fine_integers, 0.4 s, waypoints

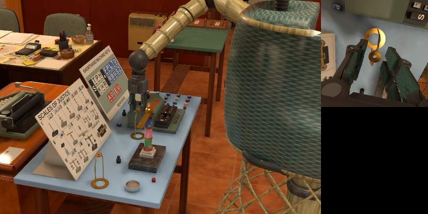R 656 -210 146, 0 1 -100, -100 -6 0, 36. Base. Camera -141 1404 997, 35 -83 -42, -92 -40 3
65558,-21023,14643,-22865,21477,92,3618,0,0,0

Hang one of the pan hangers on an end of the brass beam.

65488,-21006,14716,-22865,21468,82,1256,-2,1,-2
